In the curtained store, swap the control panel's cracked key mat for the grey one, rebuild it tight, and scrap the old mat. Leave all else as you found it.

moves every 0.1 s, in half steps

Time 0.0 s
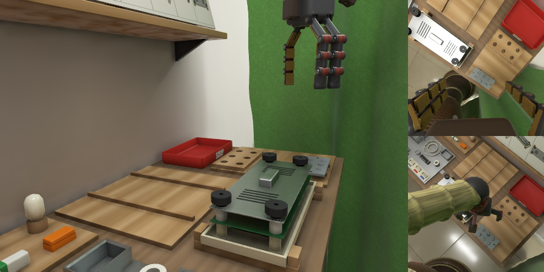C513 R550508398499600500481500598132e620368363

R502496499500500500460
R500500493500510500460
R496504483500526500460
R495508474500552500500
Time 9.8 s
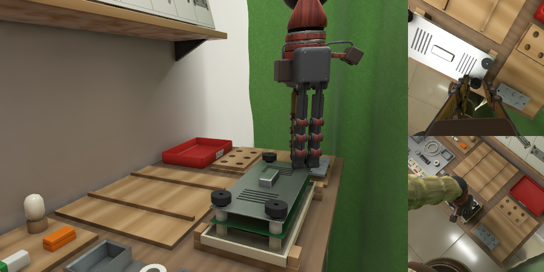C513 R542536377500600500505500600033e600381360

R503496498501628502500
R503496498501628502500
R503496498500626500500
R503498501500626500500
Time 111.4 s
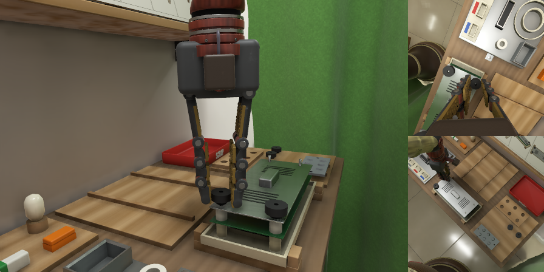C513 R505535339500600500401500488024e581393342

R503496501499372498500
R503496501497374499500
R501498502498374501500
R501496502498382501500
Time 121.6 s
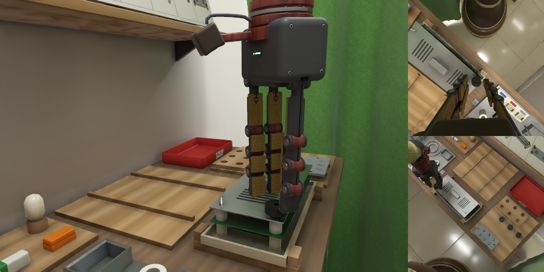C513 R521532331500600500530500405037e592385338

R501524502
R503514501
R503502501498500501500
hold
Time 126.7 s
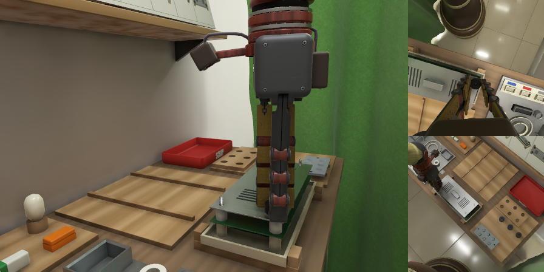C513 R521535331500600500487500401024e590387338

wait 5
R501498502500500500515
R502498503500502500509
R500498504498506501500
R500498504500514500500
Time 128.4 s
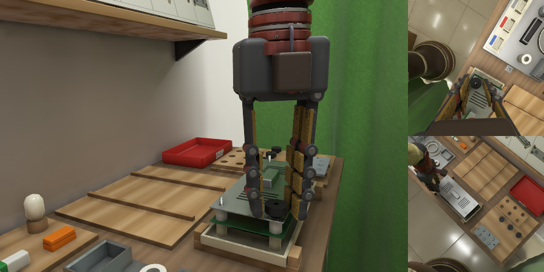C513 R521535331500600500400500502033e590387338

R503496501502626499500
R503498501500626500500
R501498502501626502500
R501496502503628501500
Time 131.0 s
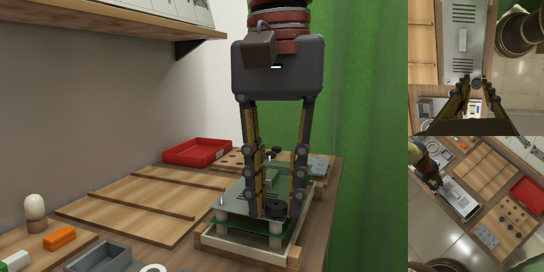C513 R521535331500600500595500468026e590387338

R503498501498398501500
R501496502498378501500
R501496502500374500500
R501496502500372500500
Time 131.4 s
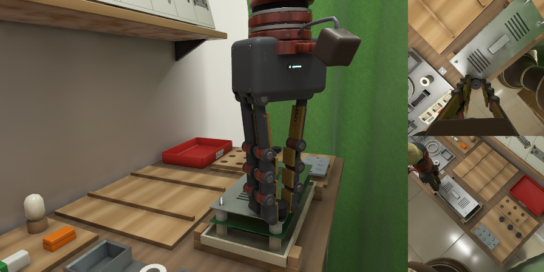C513 R521535331500600500587500550025e590387338

R501496502498372501500
R501496502497374499500
R501496502497374499500
R501496502500374500500
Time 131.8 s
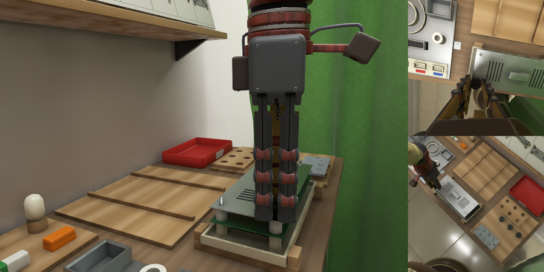C513 R521535331500600500515500599025e590387338

R501496502498372501500
R503496501498372501500
R504496502500374500500
R504496502500374500500
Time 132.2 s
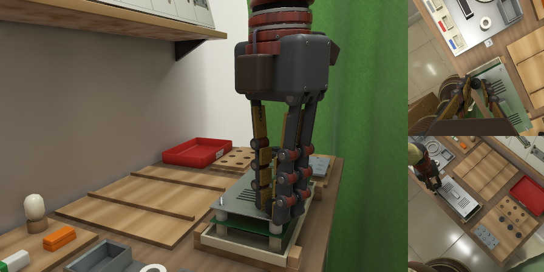C513 R521535331500600500432500573025e590387338

R502496503499374498500
R502496503499374498500
R502496503500372500500
R502496503500372500500
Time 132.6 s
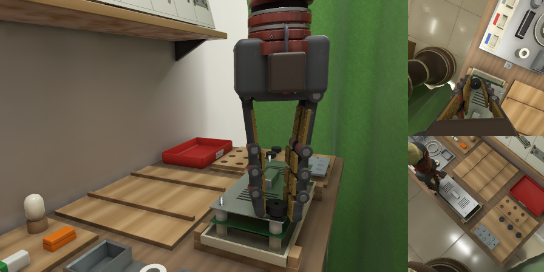C513 R521535331500600500400500492025e590387338

R502496503500374500500
R502496503500374500500
R502496503498372501500
R502496503498372501500
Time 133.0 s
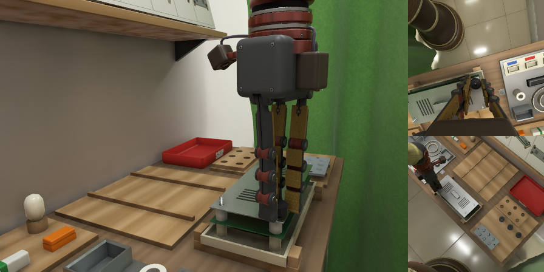C513 R521535331500600500444500417025e590387338

R502496503500382500500
R502496503500424500500
R502496503500468500500
hold
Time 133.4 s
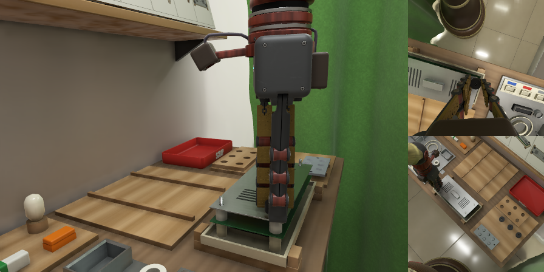C513 R521535331500600500487500401024e590387338

hold
R502496503500504500508
R502496503500506500500
R502496503500514500500
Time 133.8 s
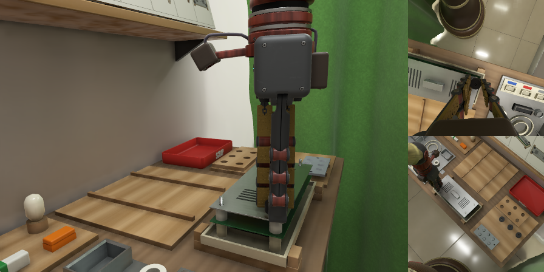C513 R521535331500600500485500401026e590387338

R502496503500530500500
R502496503500566500500
R501498502502602499500
R501498502502622499500
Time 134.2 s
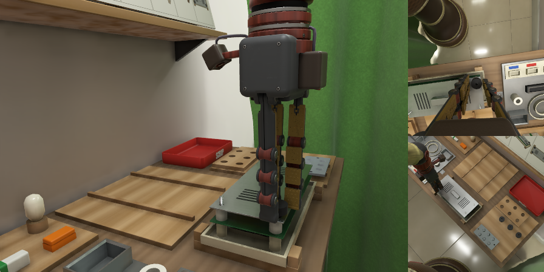C513 R521535331500600500436500423033e590387338

R500498500503626501500
R503496501501628502500
R503496501501628502500
R503496501500626500500
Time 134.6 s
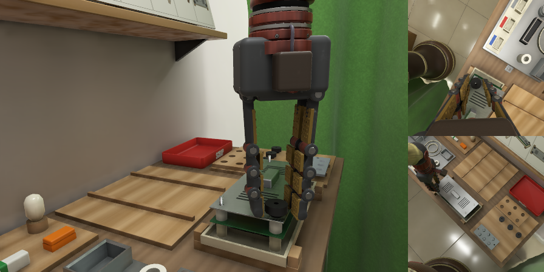C513 R521535331500600500400500491033e590387338

R501498502500626500500
R501498502500626500500
R501496502502626499500
R503496501502626499500
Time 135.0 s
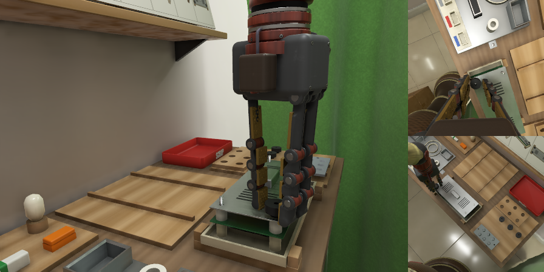C513 R521535331500600500439500579033e590387338

R503496501501628502500
R503498501501628502500
R501496502500626500500
R501496502500626500500
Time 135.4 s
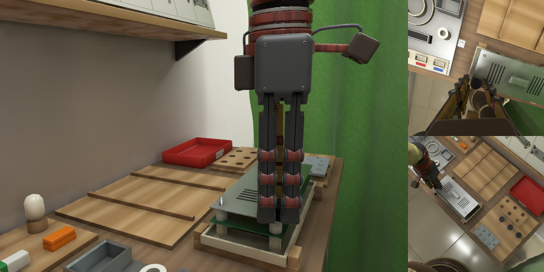C513 R521535331500600500524500597033e590387338

R501496502500626500500
R503498501500626500500
R503498501500626500500
R503498501502626499500
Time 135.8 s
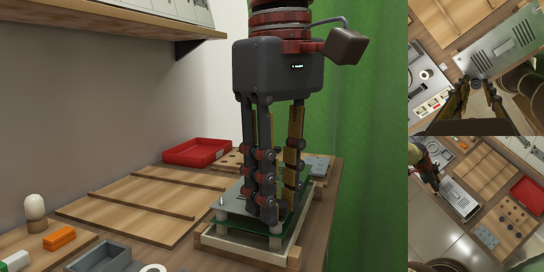C513 R521535331500600500591500542033e590387338

R501496502502626499500
R501496502501626502500
R501496502501620502500
R504498502500578500500
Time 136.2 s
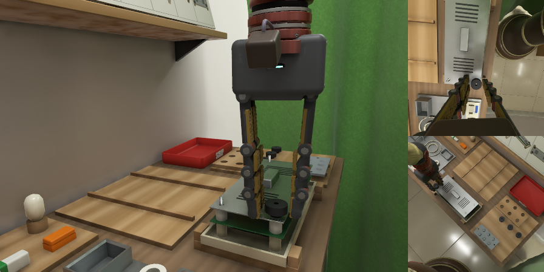C513 R521535331500600500591500459033e590387338

hold
R503498501500504500500
hold
hold
R501496502500498500489
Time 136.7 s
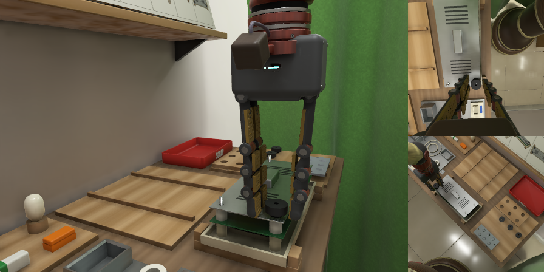C513 R521535331500600500589500454033e590387338

R501496502500496500500
R501496502500488500500
R503498501500472500500
R503496501498434501500
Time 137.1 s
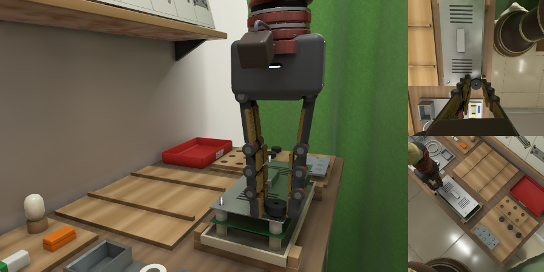C513 R521535331500600500593500463025e590387338

R501496502498398501500
R501496502498378501500
R501496502500374500500
R501496502500372500500
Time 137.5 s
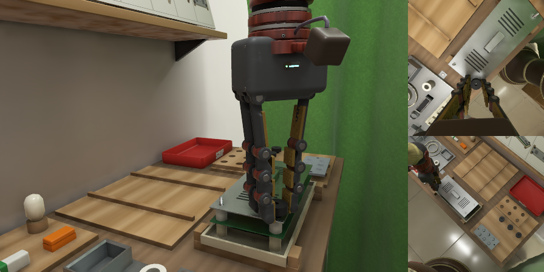C513 R521535331500600500592500540024e590387338

R503496501500372500500
R503498501497374499500
R504498502497374499500
R504498502499374498500
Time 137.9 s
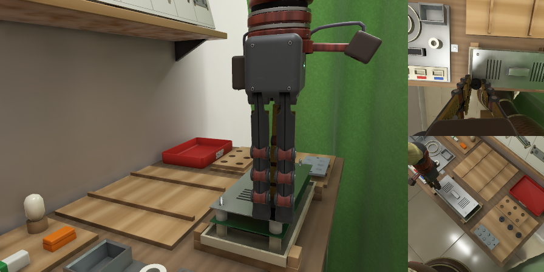C513 R521535331500600500526500597024e590387338

R504498502500372500500
R504498502500372500500
R502498503500374500500
R502498503499374498500
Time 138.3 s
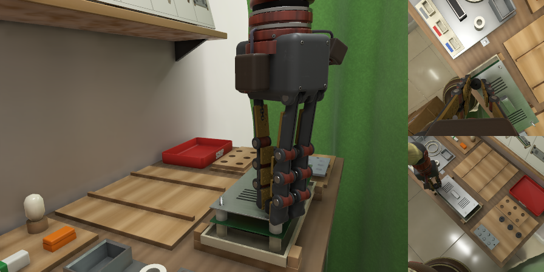C513 R521535331500600500440500580024e590387338

R502498503499374498500
R503498505500372500500
R503498505500372500500
R502498503500374500500
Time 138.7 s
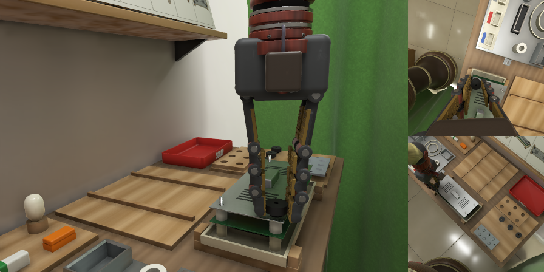C513 R521535331500600500400500503024e590387338

R500498504500374500500
R500498504500374500500
R500498504500372500500
R500498504500372500500
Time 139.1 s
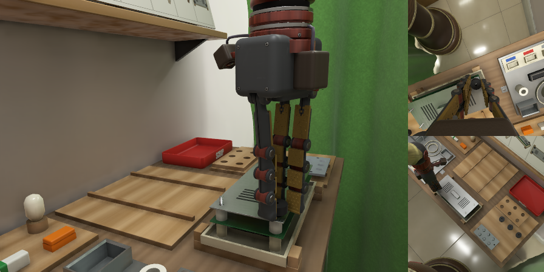C513 R521535331500600500435500424024e590387338

R500498504498382501500
R500498504498424501500
R499498503500468500500
hold
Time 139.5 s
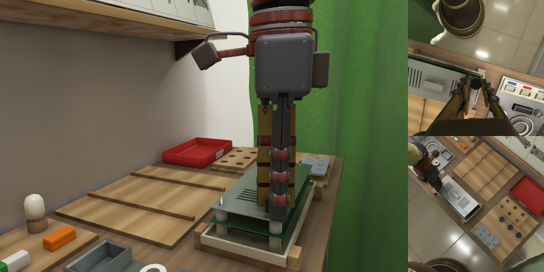C513 R521535331500600500487500401024e590387338

hold
R501498502500500500500
hold
hold
hold
R501496502500500500500
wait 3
R501496502500500500508
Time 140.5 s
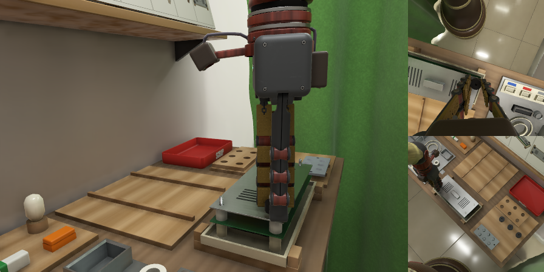C513 R521535331501600500488500401024e590387338

R501498502501502502500
R499498503501506502500
R499498503499516503500
R499498503500530500500
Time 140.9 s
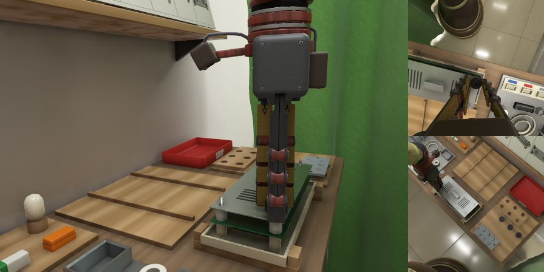C513 R521535331500600500480500402032e590387338

R504496502500566500500
R503496501501602502500
R504496502501622502500
R503496501500626500500
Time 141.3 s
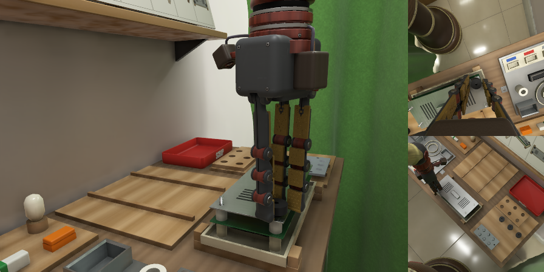C513 R521535331500600500421500439032e590387338

R501496502500628500500
R501496502502628499500
R501496502502626499500
R503496501501626502500
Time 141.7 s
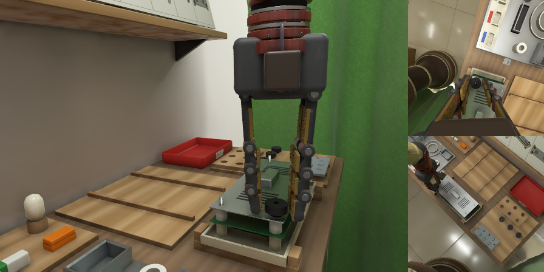C513 R521535331500600500403500524032e590387338

R503498501501626502500
R503498501500626500500
R501496502500626500500
R501496502500626500500
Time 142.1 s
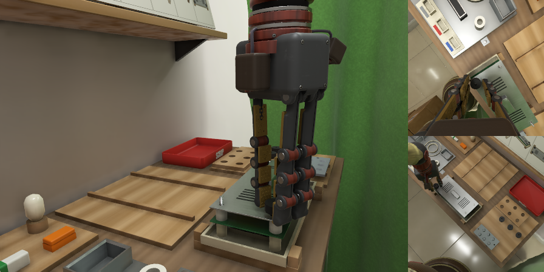C513 R521535331500600500458500591032e590387338

R501496502500626500500
R501496502500628500500
R503496501502628499500
R503498501502626499500
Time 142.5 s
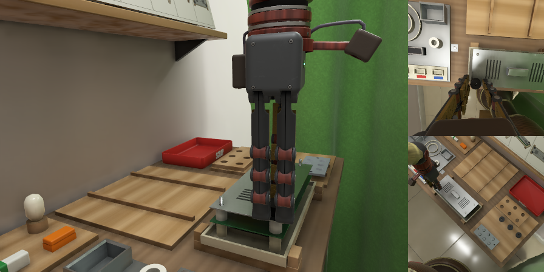C513 R521535331500600500546500589032e590387338

R503498501501626502500
R501498502501626502500
R503496501501626502500
R501496502500626500500
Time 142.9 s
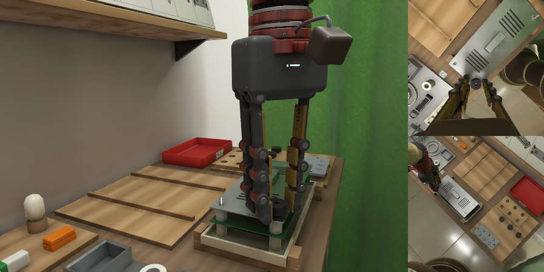C513 R521535331500600500598500520032e590387338

R503496501500626500500
R501498502500628500500
R503498501501628502500
R501496502501618502500
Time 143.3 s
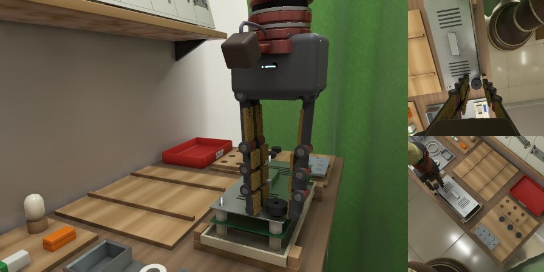C513 R521535331500600500577500436032e590387338

R503496501500576500500
R501496502500530500500
hold
hold
R503498501500498500489
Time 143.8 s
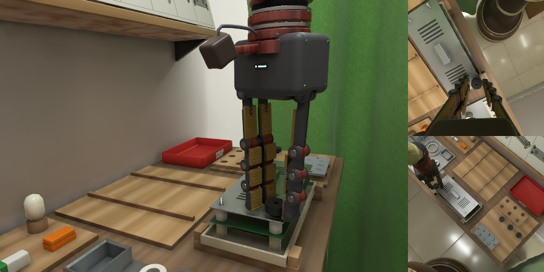C513 R521535331500600500560500420032e590387338

R503498501500496500500
R503498501500488500500
R501496502500472500500
R501496502500434500500
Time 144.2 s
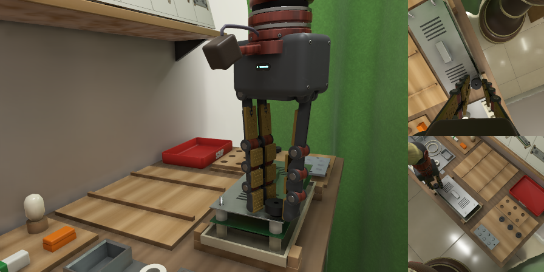C513 R521535331500600500568500426026e590387338

R501496502498398501500
R501496502498378501500
R501496502498374501500
R501496502500372500500
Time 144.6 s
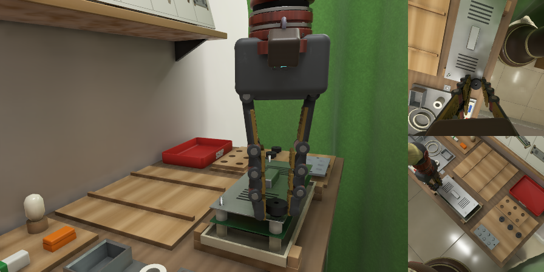C513 R521535331500600500600500496025e590387338

R501496502500372500500
R501496502500374500500
R501496502499374498500
R501496502499374498500
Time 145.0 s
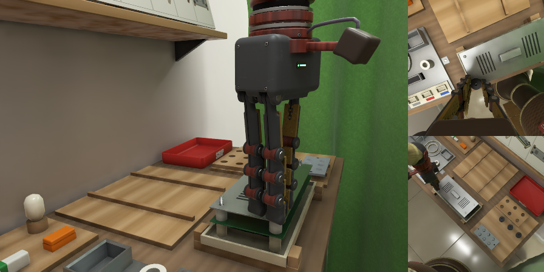C513 R521535331500600500565500576025e590387338

R504496502499374498500
R504496502498372501500
R504496502498372501500
R502496503500374500500
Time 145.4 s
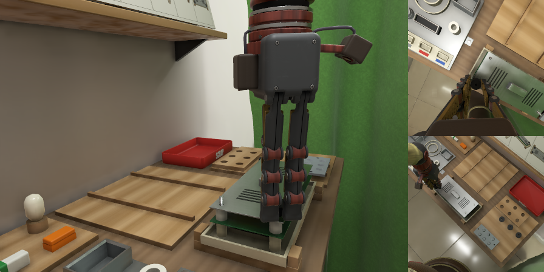C513 R521535331499600500481500598025e590387338

R502496503502374499500
R502496503502372499500
R502496503500372500500
R502496503499374498500
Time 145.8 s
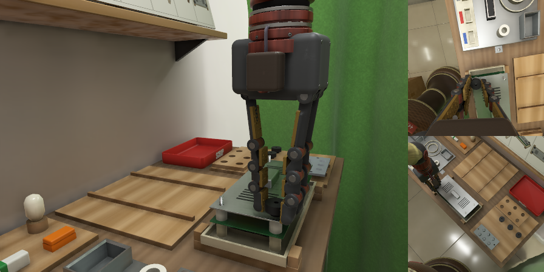C513 R521535331500600500411500546024e590387338

R502496503499374498500
R502496503500374500500
R502496503500374500500
R500496504500372500500
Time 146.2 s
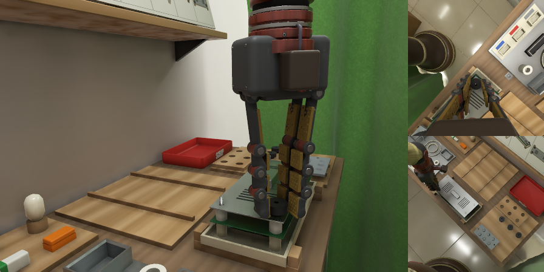C513 R521535331500600500408500460024e590387338

R500496504498372501500
R500496504498374501500
R500496504498382501500
R500496504500422500500
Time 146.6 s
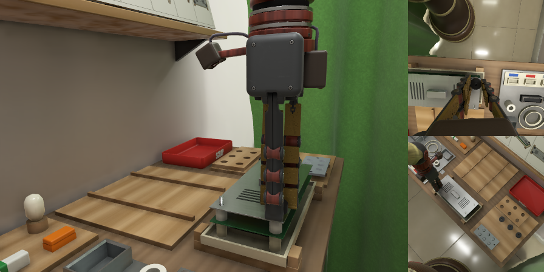C513 R521535331500600500473500404024e590387338

hold
hold
hold
R501496502500500500500
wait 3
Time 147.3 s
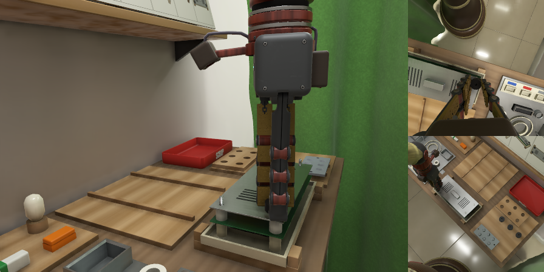C513 R521535331500600500486500401024e590387338

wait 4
R501496502500502500515
R500496504500504500508
R500496504500514500500
R500496504501528502500
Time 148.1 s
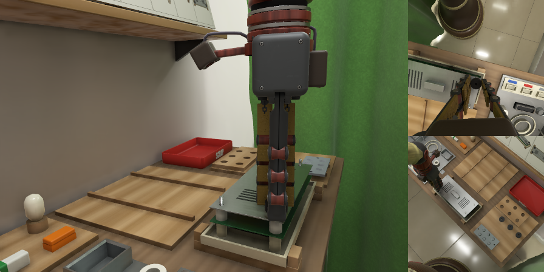C513 R521535331500600500482500402027e590387338

R502498503501566502500
R504498500500602500500
R503496501500622500500
R501496502501626502500
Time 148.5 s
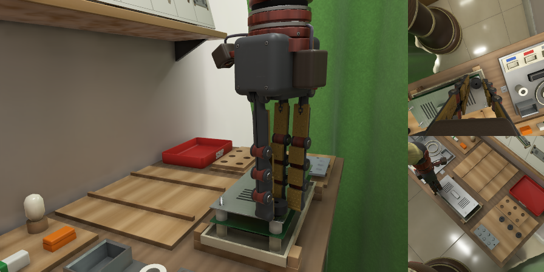C513 R521535331500600500421500439032e590387338

R501498502501628502500
R503498501500626500500
R503496501500626500500
R501496502500626500500
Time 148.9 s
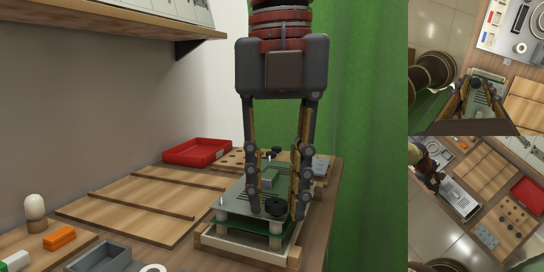C513 R521535331500600500403500524032e590387338

R503496501502628499500
R503496501502628499500
R501496502501626502500
R501498502501626502500
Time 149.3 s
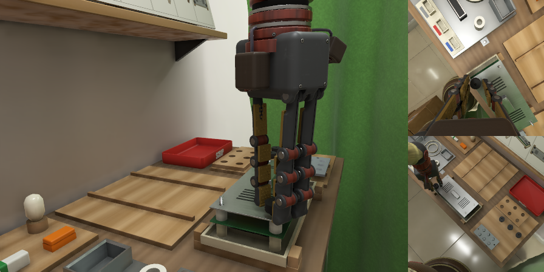C513 R521535331499600500458500591032e590387338

R503498501500626500500
R503498501500626500500
R501496502500626500500
R501496502500626500500
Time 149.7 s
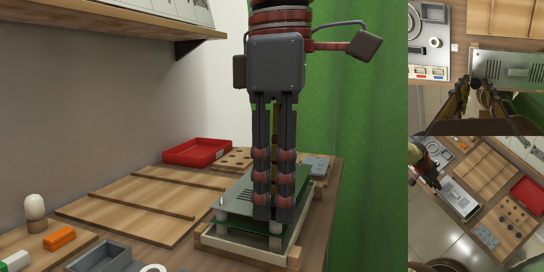C513 R521535331500600500545500589032e590387338

R501496502500628500500
R503498501500628500500
R503496501501626502500
R503496501503626501500
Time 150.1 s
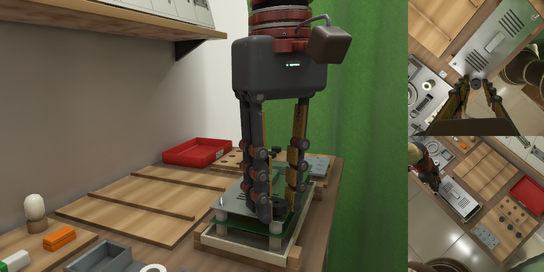C513 R521535331500600500598500520032e590387338

R503496501500626500500
R501498502500626500500
R501498502500626500500
R501496502501618502500
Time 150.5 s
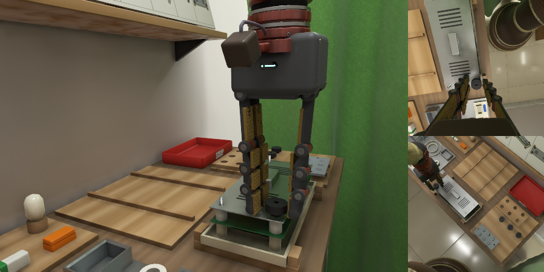C513 R521535331500600500577500436032e590387338

R503496501501578502500
hold
hold
R501498502500500500500
hold
